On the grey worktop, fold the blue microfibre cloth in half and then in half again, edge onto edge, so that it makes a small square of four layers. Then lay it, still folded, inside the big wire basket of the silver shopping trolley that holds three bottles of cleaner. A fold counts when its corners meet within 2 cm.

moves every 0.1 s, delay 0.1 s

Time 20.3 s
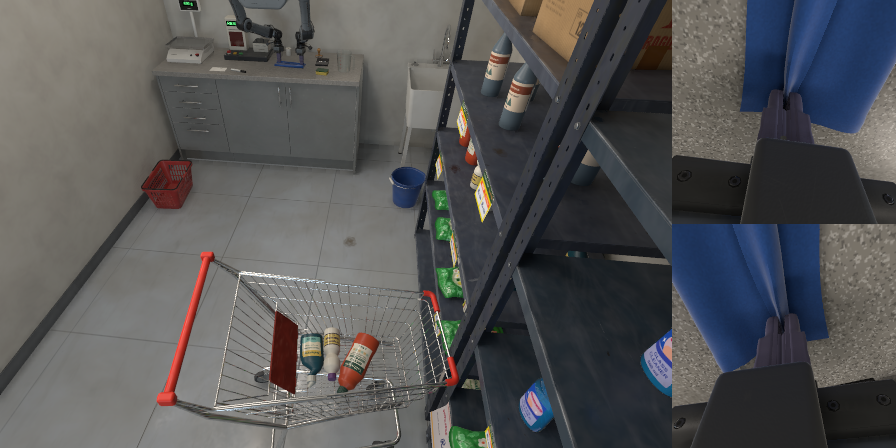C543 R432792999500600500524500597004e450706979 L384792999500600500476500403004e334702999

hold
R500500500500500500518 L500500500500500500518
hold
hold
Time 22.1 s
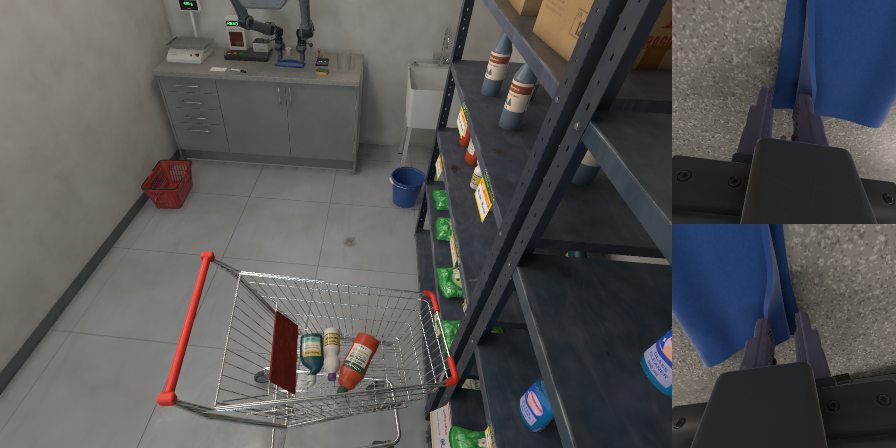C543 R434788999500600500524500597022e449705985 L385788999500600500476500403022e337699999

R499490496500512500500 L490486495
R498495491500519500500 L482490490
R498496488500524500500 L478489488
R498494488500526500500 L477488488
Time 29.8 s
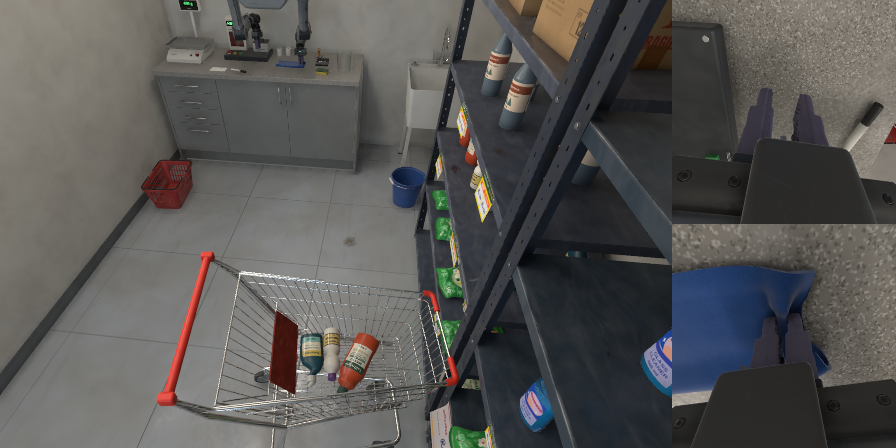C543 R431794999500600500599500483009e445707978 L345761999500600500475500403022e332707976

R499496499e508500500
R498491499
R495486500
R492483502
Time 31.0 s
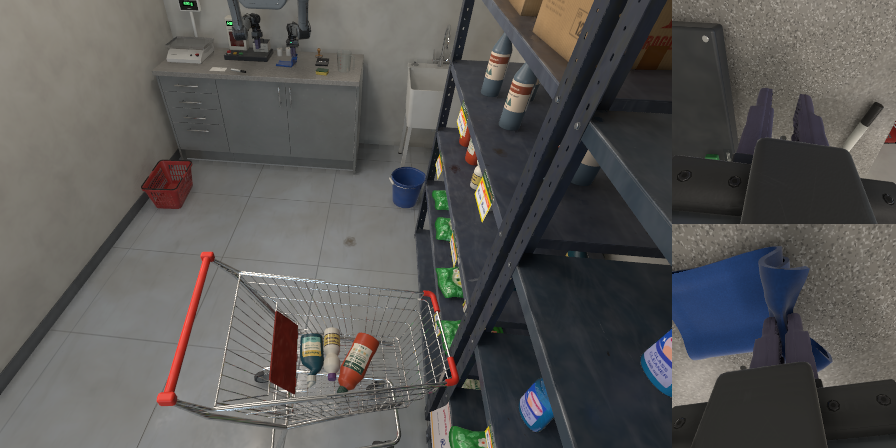C543 R412778999500600500599500483009e442705984 L345761999500600500475500403022e332707976

R471505508
R474508507
R479511506
R483513505
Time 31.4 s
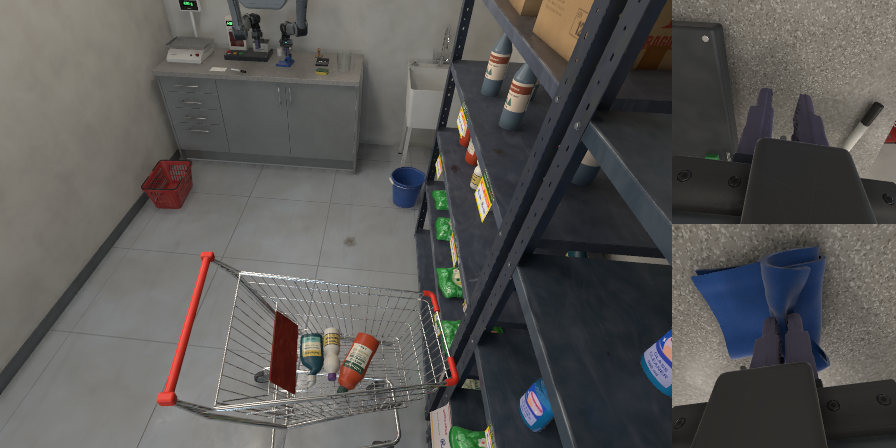C543 R401780999501600500598499483009e437703990 L345761999500600500476500403022e332707976

R488515504
R491515503
R495515501
R497513501e500496510
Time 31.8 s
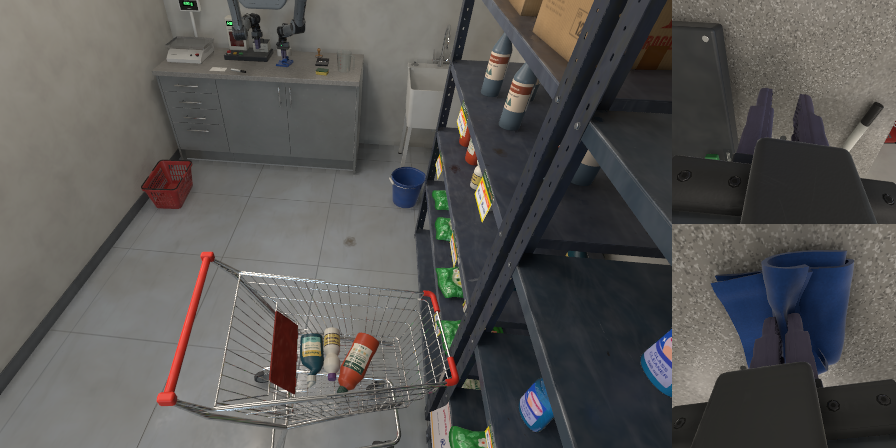C543 R395786999500600500598499483009e433701995 L345761999500600500476500403022e332707976

R499508500e503497508
R501503500e502499503
hold
hold
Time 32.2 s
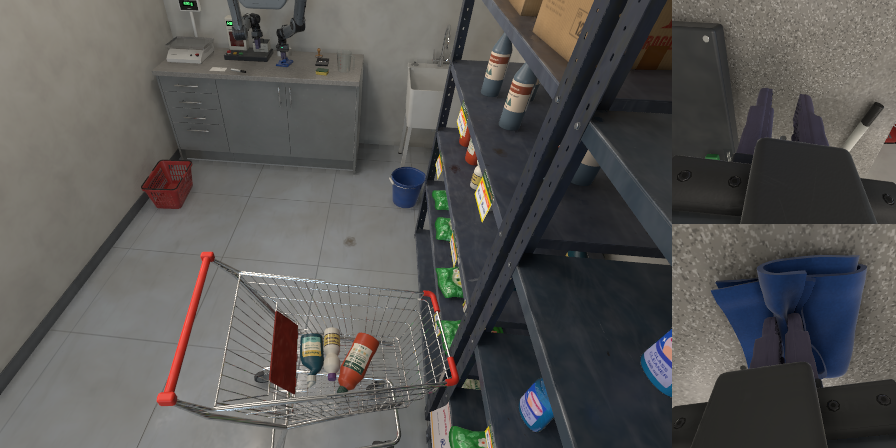C543 R394790999500600500599500483009e433699998 L345761999500600500475500403022e332707976

R500501499500500500519
hold
hold
hold
hold
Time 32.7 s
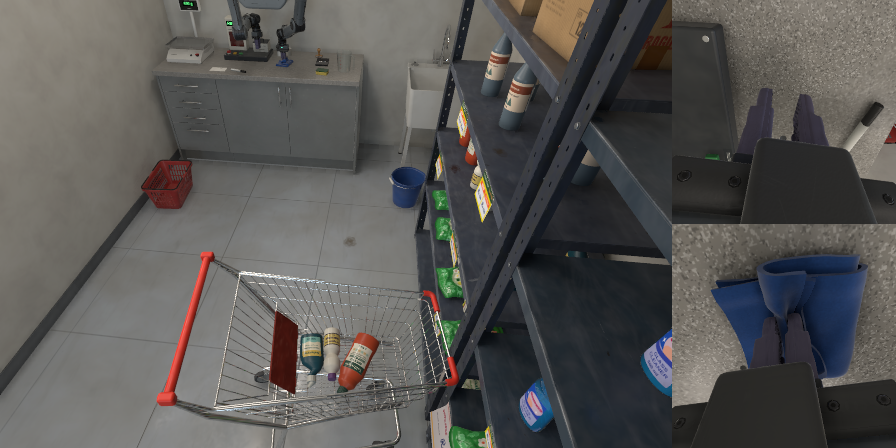C543 R394790999500600500599500483016e433699998 L345761999500600500476500403022e332707976

hold
hold
hold
R500500501e504499504
Re506498506
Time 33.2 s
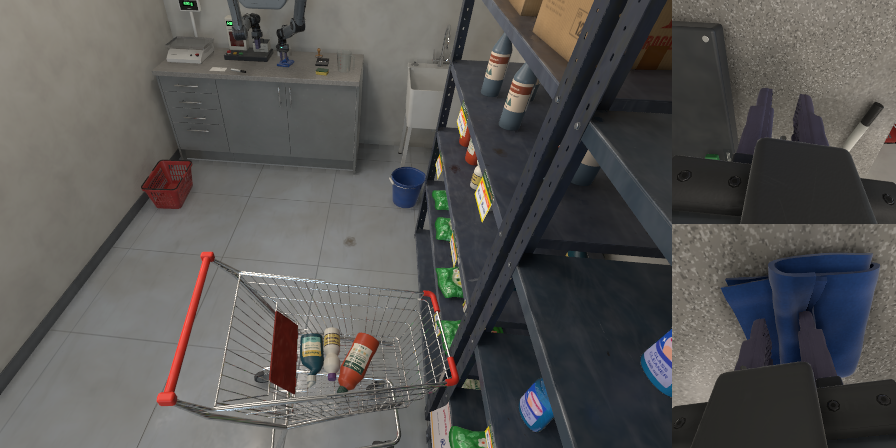C543 R394790999500600500598500483028e433699998 L345761999500600500476500403022e332707976

R498500501
R494499501
R490497501
R488496502
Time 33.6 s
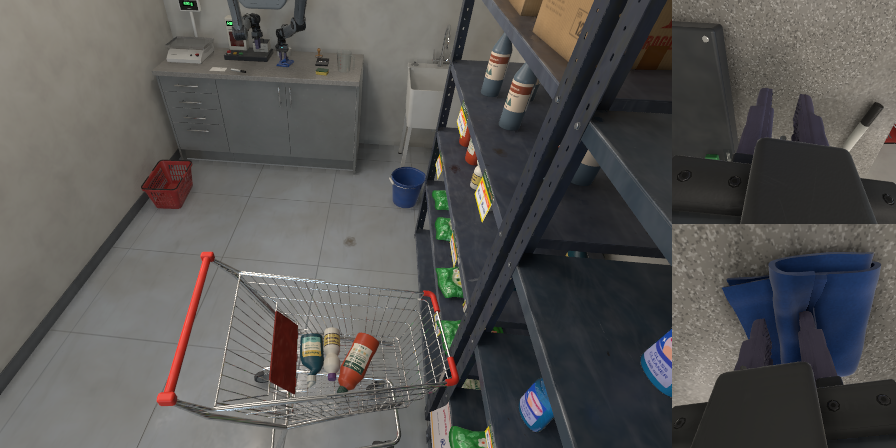C543 R392790999500600500598500483028e434699999 L345761999500600500476500403022e332707976

R487494502
R487490502e497496506
R491484502e501499503
R496480501e504502497
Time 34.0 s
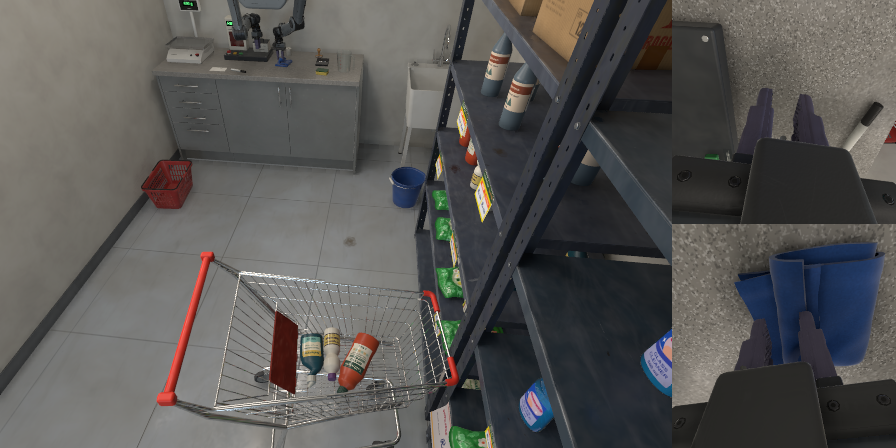C543 R387786999500600500599500483028e432697999 L345761999500600500476500403022e332707976

R503480488e509510483
R510481476
R514482469
R514482470
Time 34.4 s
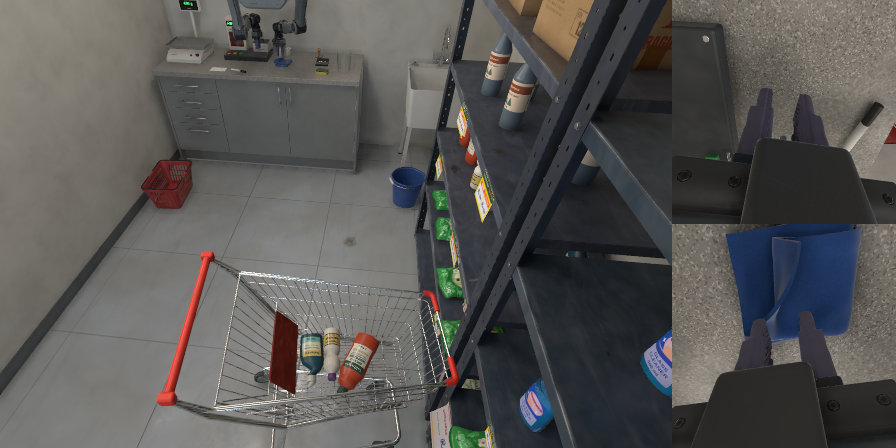C543 R389777999500600500599500483028e436701995 L345761999500600500476500403022e332707976

R512486476
R509490482
R505494490
hold
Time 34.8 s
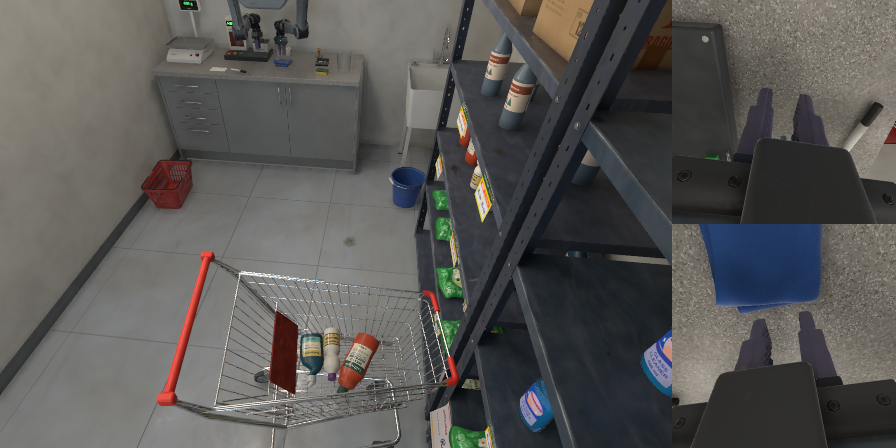C543 R393771999500600500599500483028e440706982 L345761999500600500476500403022e332707976

hold
R507501499 L508506501500494500537
R515501497 L518514501500487500500
R524500495 L528521500500480500500
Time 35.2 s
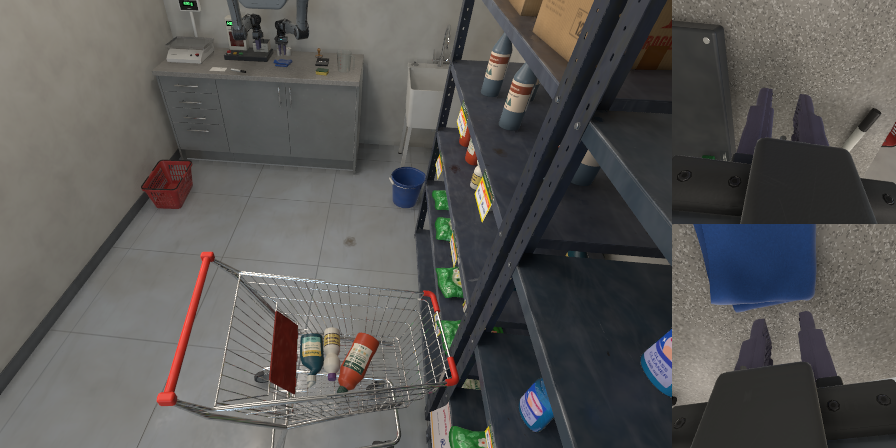C543 R396771999500600500598500483028e441706980 L347763999500600500482500402022e331707976

R529500495 L533525500500476500500
R531500495 L535526501501474499500
R531500495 L535526501501474499500
R526500495 L531523500500477500500
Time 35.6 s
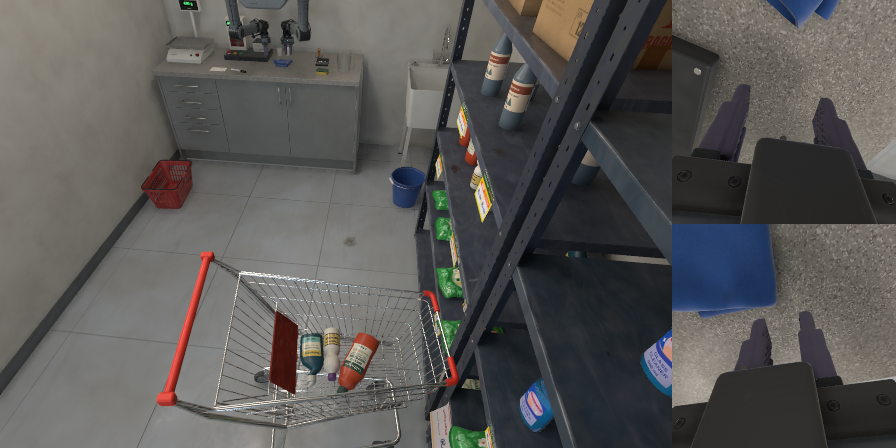C543 R408771999500600500599500483028e444707974 L361774999500600500518500402059e325708981

R522500496 L527519500500481500500
R517500497 L520515501501485500500
R512501497 L514510501501490499500
R506500499 L507505500500495499500
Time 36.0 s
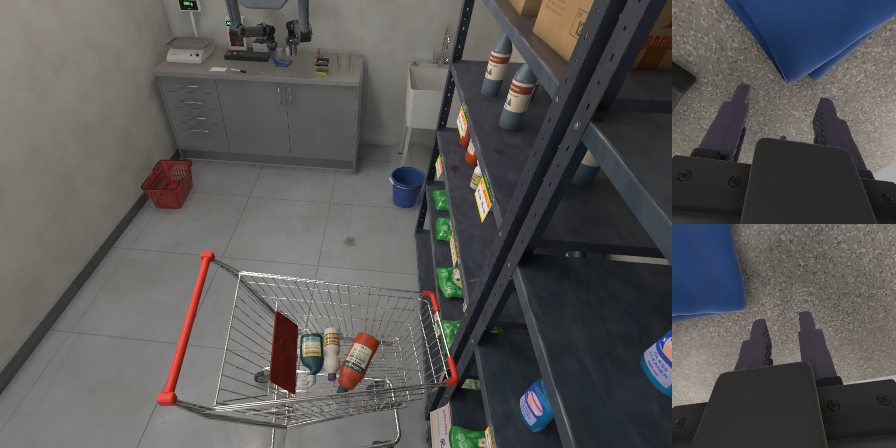C543 R417771999500600500599500483028e446707969 L372782999499600500544500410059e326707987

hold
hold
hold
L500506500
L499512501
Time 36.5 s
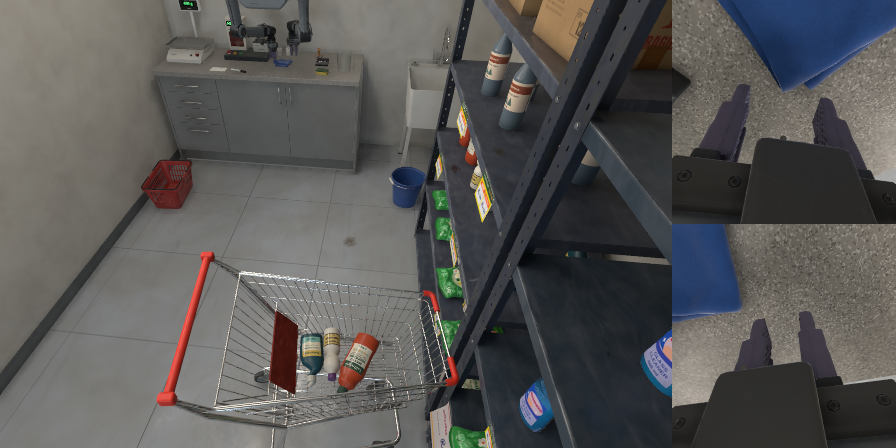C543 R418771999500600500599500483028e447708968 L373782999500600500547500412059e327707987

L499516501
L500516500
L501515499
L500513500
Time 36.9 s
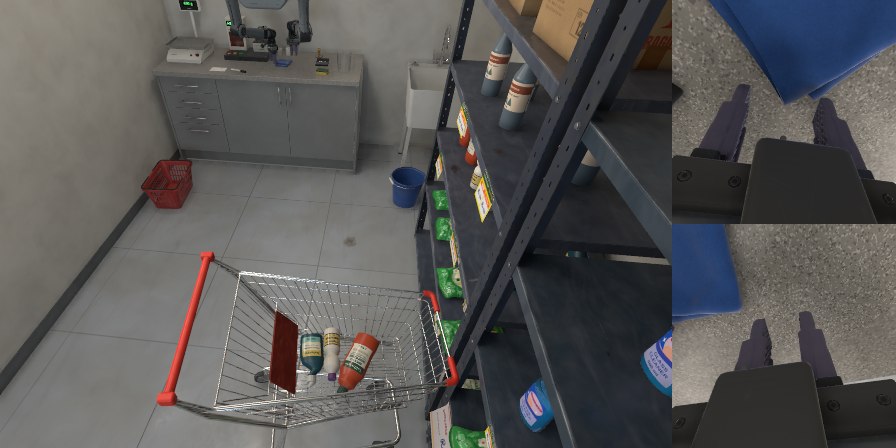C543 R418771999500600500599500483028e447708968 L373789999500600500546500411059e327707989

L499510500
L500507500
L500504500
L501502500
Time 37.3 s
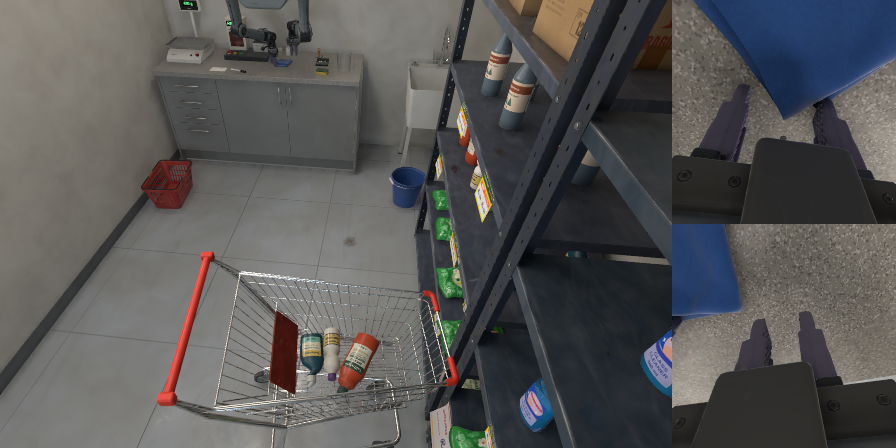C543 R418771999500600500599500483028e447708968 L373794999500600500546500411059e327707991

hold
hold
hold
L501500498500500501466
L502500495
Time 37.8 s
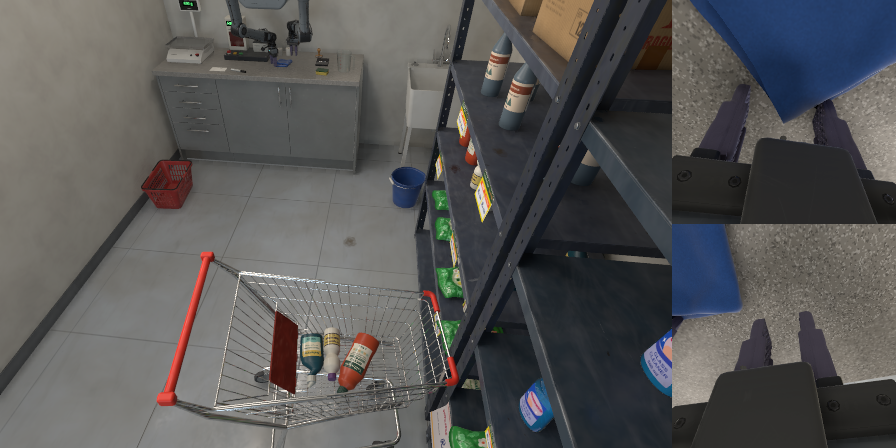C543 R418771999500600500599500483028e447708968 L373794999500600500546500411059e327707991

L504501493
L504501491
L504500493
hold
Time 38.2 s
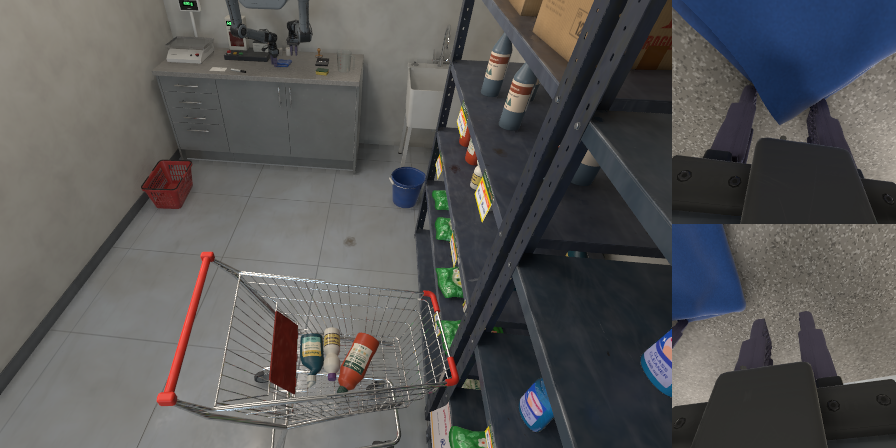C543 R418771999500600500599500483028e447708968 L375794999500600500546500411040e327707990

hold
hold
hold
L500501499500500500490
L501501497
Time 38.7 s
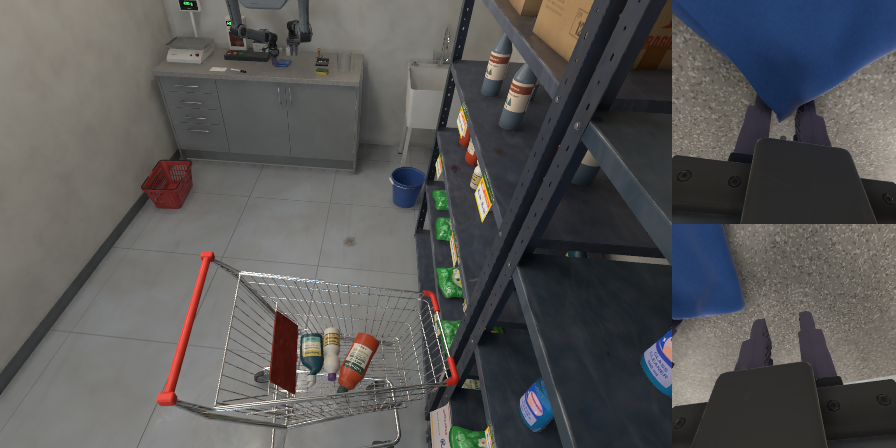C543 R418771999500600500599500483028e447708968 L375794999500600500546500411025e327707989

L502501497500499499500
L501501497
L500501498500500500500
L500501500
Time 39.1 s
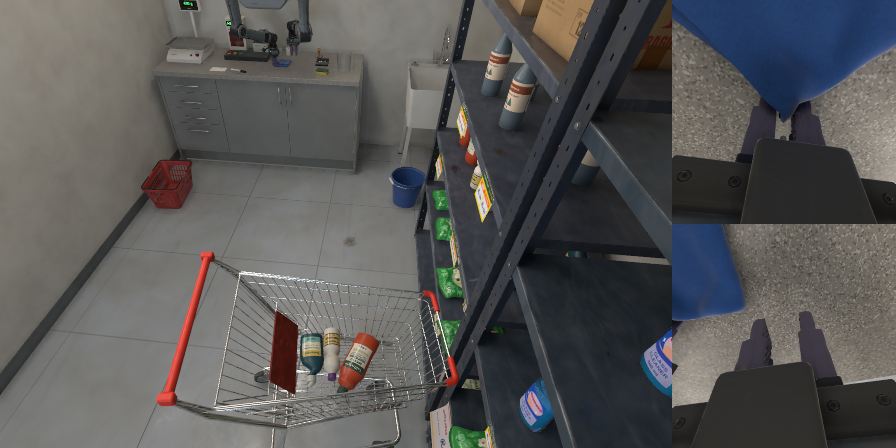C543 R418771999500600500599500483028e447708968 L376794999501600500547500412015e327707988

hold
hold
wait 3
L499499501500500500518
L499497502
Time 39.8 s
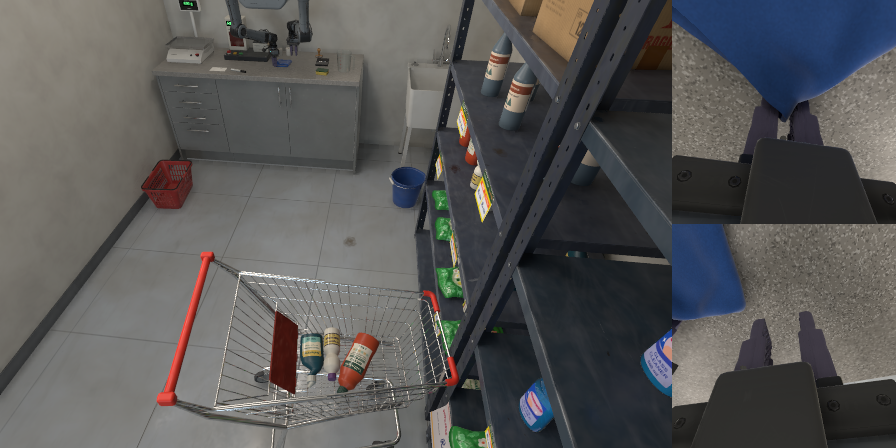C543 R418771999500600500599500483028e447708968 L376794999500600500547500412015e327707988

L499495502
L499492502
L499487502
L499482501
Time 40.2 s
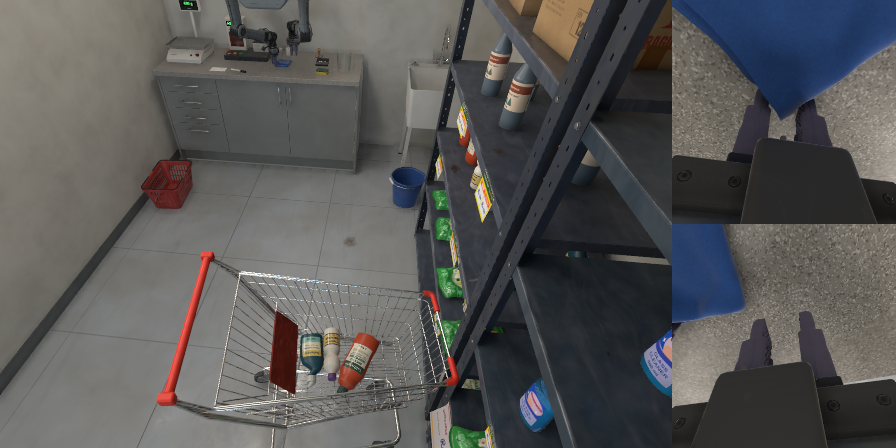C543 R418771999500600500599500483028e447708968 L375791999500600500547500412032e326707988

L500477501
R499500500 L498475501500502500500
R492500502 L489478501500508500500
R482500503 L478481502500515501500
